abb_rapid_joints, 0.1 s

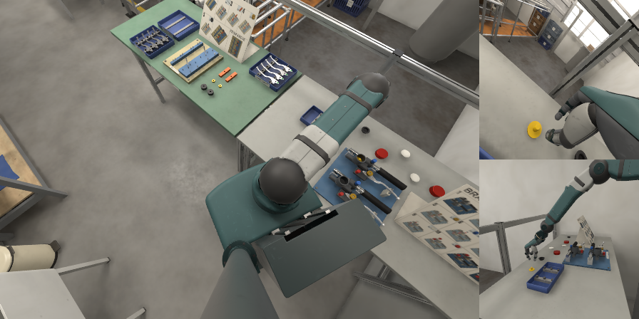R joints 70 78 61 4 0, 314 -668 74, 0 0 -100, 34 -94 0, 12, tips 15 28 125, 15 66 125, 7 44 75. Torso joints 857. Base. Head -25 68. Camera -8 148 934, 34 -16 -93, -42 -91 0
MoveAbsJ [70.4,78.0,60.9,4.3,-0.1], vmax, fine, tool0;
g_MoveTo 12.4;
Set_thumb [15.2,27.5,124.6];
Set_index [15.1,66.2,125.1];
Set_middle [6.6,43.7,74.8];
Set_torso [857.4];
Set_base [0.0,0.0,0.0];
Set_head [-25.1,68.1];

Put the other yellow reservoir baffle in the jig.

MoveAbsJ [70.3,78.6,60.0,4.5,0.0], vmax, fine, tool0;
g_MoveTo 12.5;
Set_thumb [15.4,27.3,124.7];
Set_index [15.2,65.6,125.4];
Set_middle [6.6,43.6,74.8];
